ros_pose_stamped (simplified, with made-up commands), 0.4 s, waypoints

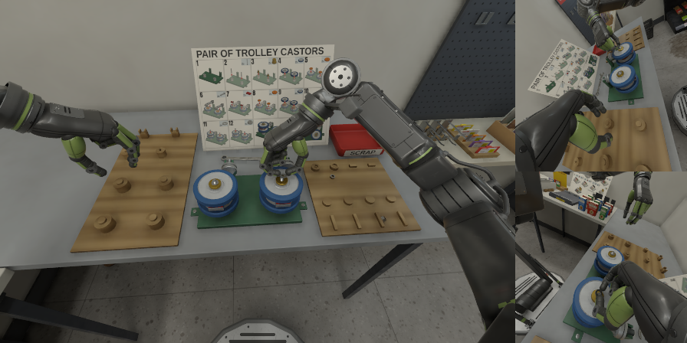R 418 -53 118, -31 -2 -95, -7 100 0, 3, tips 18 33 107, 18 58 108, 7 44 68, -10 41 60, -21 40 54. L 397 280 177, 1 0 -100, -56 83 -1, 40, tips 15 -20 124, 24 -74 126, 7 -75 126, -10 -40 66, -22 -39 59. Base. Head 0 48. Camera 101 2 489, 67 0 -75, 0 -100 0
right_pose: {position: {x: 0.4184, y: -0.0527, z: 0.1183}, orientation: {x: 0.037, y: -0.987, z: 0.005, w: 0.157}}
right_gripper: {position: 0.0026}
right_thumb: {thumb_x: 0.0176, thumb_y: 0.0331, thumb_z: 0.1067}
right_index: {index_x: 0.0183, index_y: 0.0578, index_z: 0.1080}
right_middle: {middle_x: 0.0065, middle_y: 0.0436, middle_z: 0.0676}
right_ring: {ring_x: -0.0101, ring_y: 0.0405, ring_z: 0.0599}
right_little: {little_x: -0.0213, little_y: 0.0403, little_z: 0.0544}
left_pose: {position: {x: 0.3975, y: 0.2801, z: 0.1767}, orientation: {x: -0.292, y: 0.956, z: -0.004, w: 0.006}}
left_gripper: {position: 0.0396}
left_thumb: {thumb_x: 0.0147, thumb_y: -0.0197, thumb_z: 0.1241}
left_index: {index_x: 0.0240, index_y: -0.0739, index_z: 0.1256}
left_middle: {middle_x: 0.0067, middle_y: -0.0746, middle_z: 0.1255}
left_ring: {ring_x: -0.0101, ring_y: -0.0402, ring_z: 0.0657}
left_little: {little_x: -0.0215, little_y: -0.0389, little_z: 0.0595}
base: {forward: 0.0000, left: 0.0000, turn_left: 0.000}
head: {pan: 0.001, tilt: 0.839}

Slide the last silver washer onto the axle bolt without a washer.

right_pose: {position: {x: 0.4211, y: -0.0516, z: 0.1148}, orientation: {x: 0.036, y: -0.987, z: 0.003, w: 0.156}}
right_gripper: {position: 0.0000}
right_thumb: {thumb_x: 0.0177, thumb_y: 0.0361, thumb_z: 0.1050}
right_index: {index_x: 0.0184, index_y: 0.0556, index_z: 0.1069}
right_middle: {middle_x: 0.0065, middle_y: 0.0436, middle_z: 0.0672}
right_ring: {ring_x: -0.0099, ring_y: 0.0403, ring_z: 0.0599}
right_little: {little_x: -0.0206, little_y: 0.0394, little_z: 0.0552}
left_pose: {position: {x: 0.3975, y: 0.2792, z: 0.1770}, orientation: {x: -0.292, y: 0.956, z: -0.004, w: 0.007}}
left_thumb: {thumb_x: 0.0147, thumb_y: -0.0198, thumb_z: 0.1240}
left_middle: {middle_x: 0.0068, middle_y: -0.0745, middle_z: 0.1255}
left_ring: {ring_x: -0.0102, ring_y: -0.0402, ring_z: 0.0652}
left_little: {little_x: -0.0216, little_y: -0.0390, little_z: 0.0600}
base: {forward: 0.0000, left: -0.0001, turn_left: 0.000}
head: {pan: 0.004, tilt: 0.837}
